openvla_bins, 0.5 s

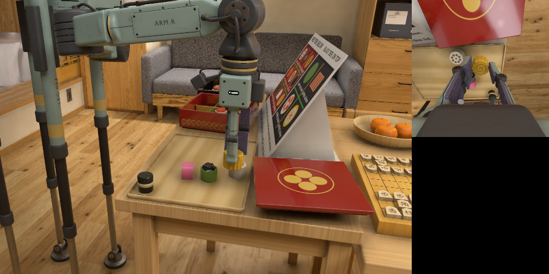R 54 23 705, -3 93 36, -24 35 -91, 35. Base. Camera 1133, 2 -93 -37

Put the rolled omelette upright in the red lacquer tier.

111 91 201 127 167 143 72 128 128 128
